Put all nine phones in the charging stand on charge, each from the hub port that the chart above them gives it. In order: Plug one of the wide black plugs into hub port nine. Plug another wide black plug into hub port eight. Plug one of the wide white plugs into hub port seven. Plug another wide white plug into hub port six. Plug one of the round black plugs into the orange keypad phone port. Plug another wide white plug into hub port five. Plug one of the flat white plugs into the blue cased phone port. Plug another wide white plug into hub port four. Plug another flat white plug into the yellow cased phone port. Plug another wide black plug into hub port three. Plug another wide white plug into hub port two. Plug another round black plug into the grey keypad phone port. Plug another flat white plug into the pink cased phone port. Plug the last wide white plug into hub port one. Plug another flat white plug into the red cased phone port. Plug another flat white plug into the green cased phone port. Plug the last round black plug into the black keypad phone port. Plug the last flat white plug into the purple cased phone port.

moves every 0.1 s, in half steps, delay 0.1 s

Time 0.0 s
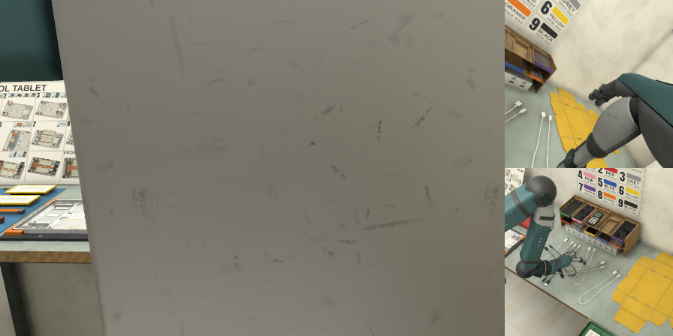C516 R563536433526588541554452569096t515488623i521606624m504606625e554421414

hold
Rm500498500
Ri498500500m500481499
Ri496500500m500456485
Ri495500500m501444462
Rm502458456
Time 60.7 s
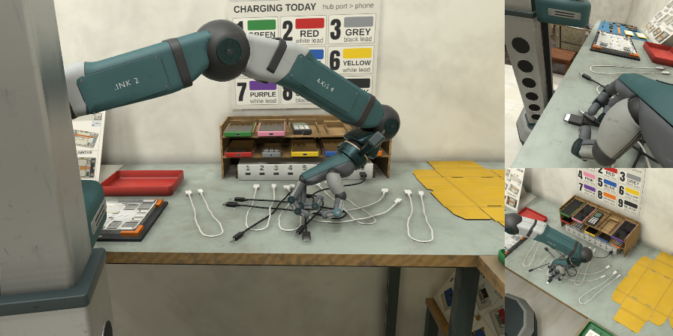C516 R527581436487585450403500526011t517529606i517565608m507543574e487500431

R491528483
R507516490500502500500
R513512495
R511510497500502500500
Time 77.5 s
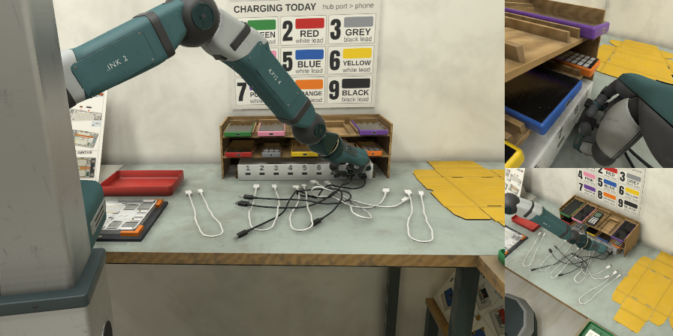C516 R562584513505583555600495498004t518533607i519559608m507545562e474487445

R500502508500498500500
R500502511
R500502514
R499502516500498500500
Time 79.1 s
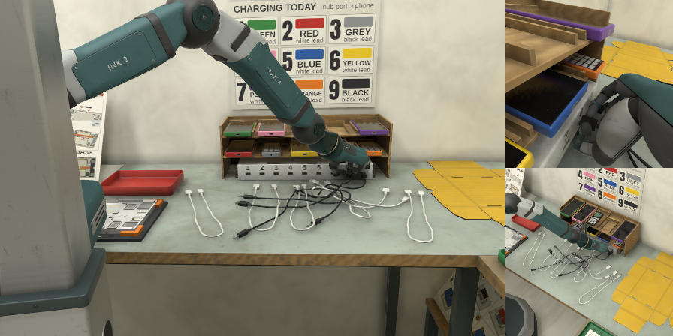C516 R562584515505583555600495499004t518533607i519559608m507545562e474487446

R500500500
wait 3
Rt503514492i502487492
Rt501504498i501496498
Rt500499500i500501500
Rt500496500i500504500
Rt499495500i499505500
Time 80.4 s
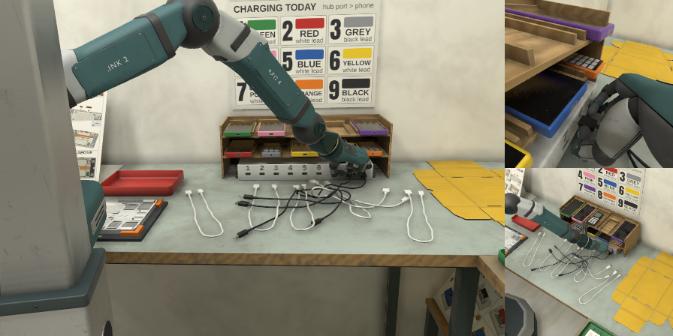C516 R562584515505583555600495499012t517528607i518564608m507545563e474487446

R499490499
R500482497499500501500m500500502
R500474492499502504500m500500505
R495472487500504506500m500500506
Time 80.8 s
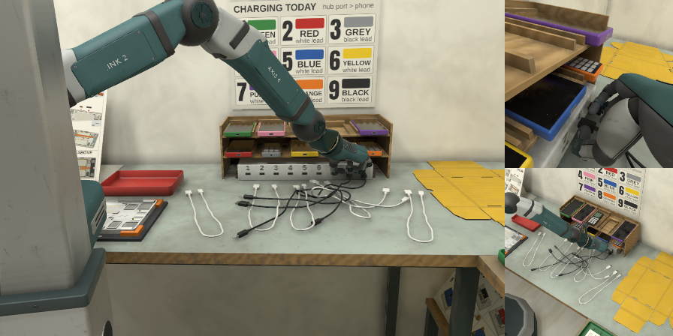C516 R562582515505584555600495498011t517529607i518565608m507544566e473486445

R472482480499502504500m500500506
R448496473497498503500
R434500468m500500503
R428502465497496503500
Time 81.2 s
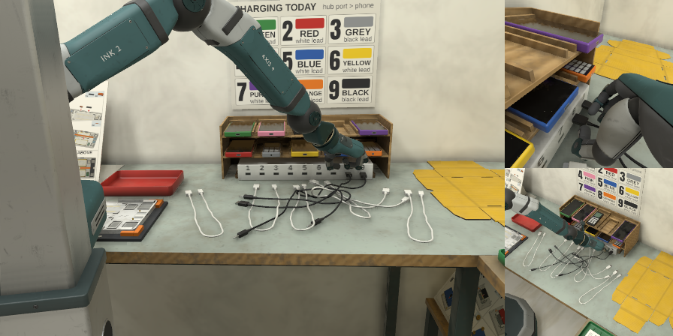C516 R556578510503584554600498497011t517529607i518566608m507544573e470479443

R428502465494496503500
R431502468i500499500
R443500476497498503500
R458500483497498503500
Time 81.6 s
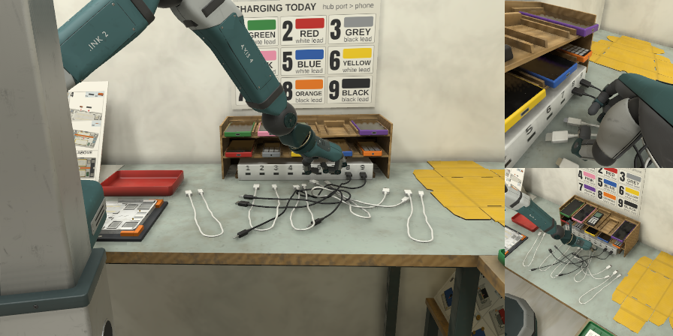C516 R541578503501585552600499500011t517529607i518565608m507544574e463469440

R477500492
hold
hold
hold
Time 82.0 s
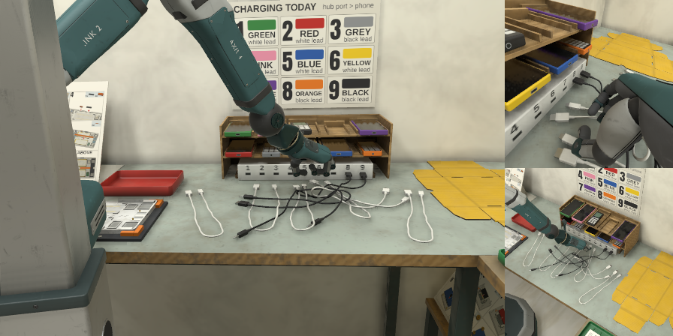C516 R535578500500586552600500501011t517529607i518565608m507544574e461467438

R500500500
hold
R514502494501504499500
R536502485503508500500
R556502476506514500500
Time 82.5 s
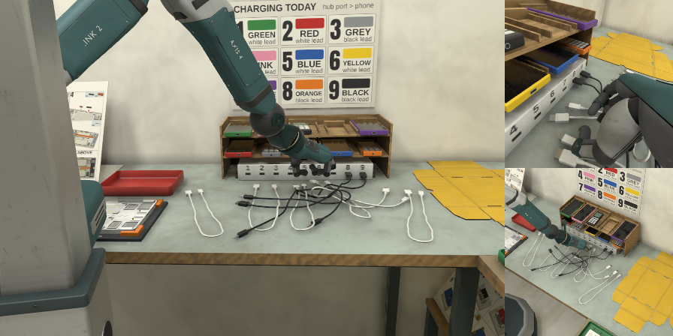C516 R536578500500585552600500500011t517529607i518565608m507544574e461467438

R571502468508518500500
R578504464510520498500
R580504465510520498500
R581504464510518498500
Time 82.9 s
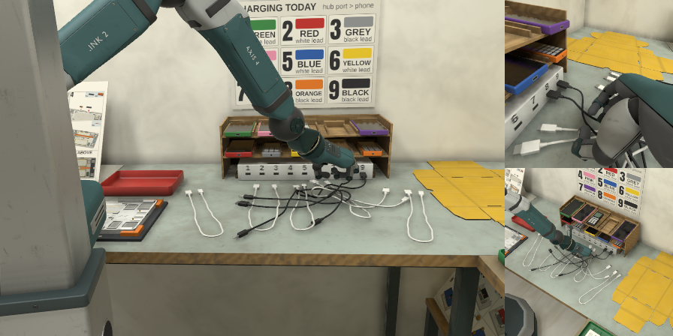C516 R550579494507582556599500488011t517529607i518565608m507544574e467471436

R579504462510518498500
R571504465508516497500
R557502471506512497500
R535500481504508498500
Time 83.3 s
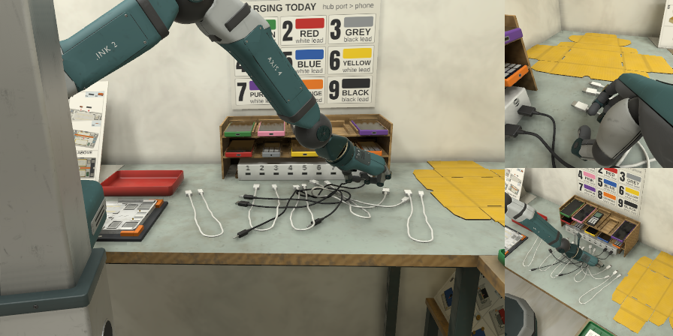C516 R567580487515578560597501475011t517529607i518565608m507544574e474478434

hold
hold
R503502500
R516508509
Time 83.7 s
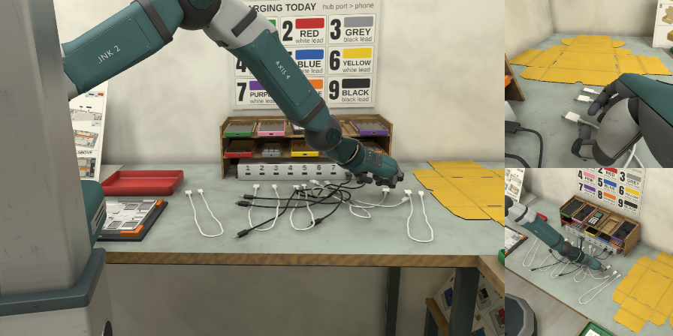C516 R572580485518577561596501472011t517529607i518565608m507544574e476480433

R526518519501498499500
R532524527
R531528526
R522528521499498499500
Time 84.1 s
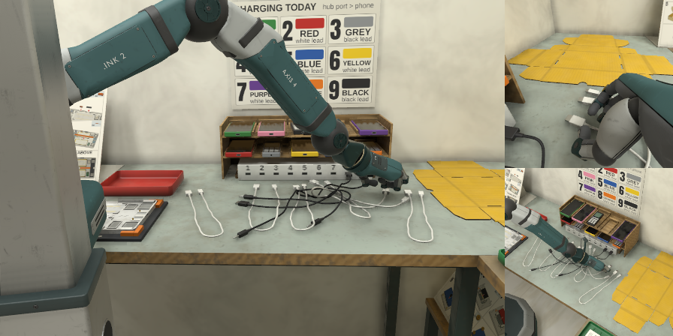C516 R577583489518577562596500472011t517529607i518565608m507544574e479486435

R512526511
R504516504
R501506501
hold
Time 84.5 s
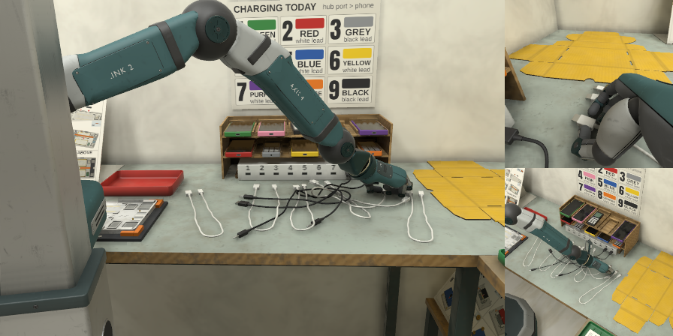C516 R580588492517577561596500474010t518529606i518565608m507544574e482492436

hold
hold
hold
Ri500501500
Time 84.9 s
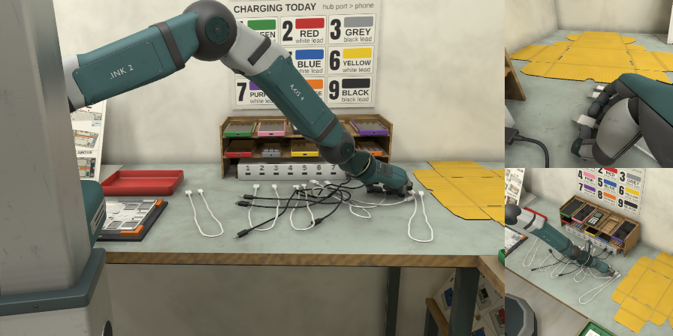C516 R580588492517577562596500474010t518529606i518565608m507544574e482492436

R499502499500500500500
hold
Rt500505500i500495500
R500502500
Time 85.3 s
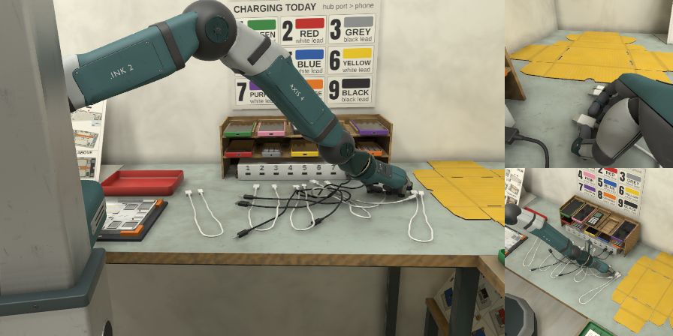C516 R580588492517577562596499474010t518529606i518565608m507544574e482492436

hold
Rt499501500
R499494499t500503498i501495498m500500499
R496474499t501511494i503488493m500500497
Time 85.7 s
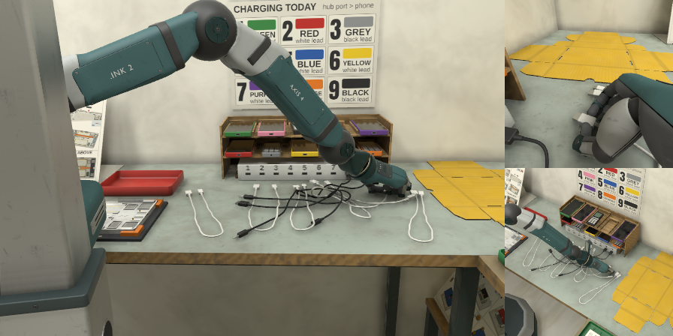C516 R580588492517577562596499474005t518533607i518562608m507544574e482492436

R489452503t502514492i503485491
R467446515500496500500t501509495i502490494m500500497
R443456529500492500500t501508497i500491496m500500497
R421472541500488500500t501508496i499490495m500500497
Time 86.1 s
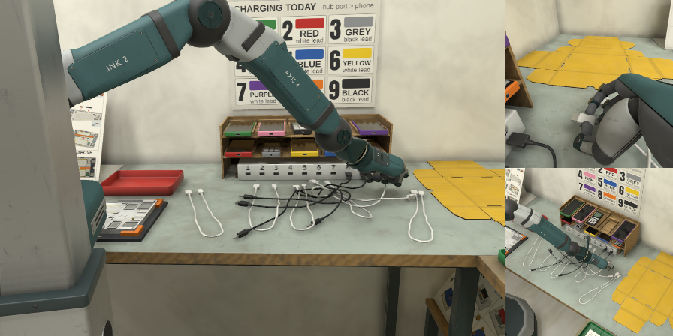C516 R576580493517577562597500475003t518534606i521560608m507544571e478485436

R410492549500486500500t501511495i500488494m500500497
R411518551500486500500t501513493i501486492m500500497
R425534548499488501500t502515492i503484491m500500497
R455536545499490501500m500500497
